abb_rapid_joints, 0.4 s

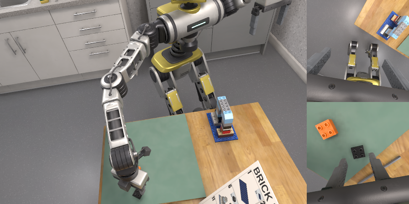R joints 80 57 -81 43 -94 86 -138, 500 -551 68, 0 0 -100, 84 55 0, 46. L joints 131 30 -91 93 -53 106 -117, 370 105 386, 0 0 -100, -9 -100 0, 110. Torso joints 323. Base. Camera 851 -563 823, -65 25 -72, 48 87 -13
T_ROB_R: MoveAbsJ [79.7,56.8,-81.3,42.9,-94.0,86.1,-137.5], vmax, fine, tool0;
T_ROB_R: g_MoveTo 46.3;
T_ROB_L: MoveAbsJ [130.8,29.9,-91.1,92.9,-52.7,106.2,-117.2], vmax, fine, tool0;
T_ROB_L: g_MoveTo 110.0;
Set_torso [323.3];
Set_base [0.0,0.0,0.0];

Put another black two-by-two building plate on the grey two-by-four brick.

T_ROB_R: MoveAbsJ [76.3,55.1,-81.2,39.9,-93.3,82.5,-138.9], vmax, fine, tool0;
Set_base [0.1,0.0,0.0];
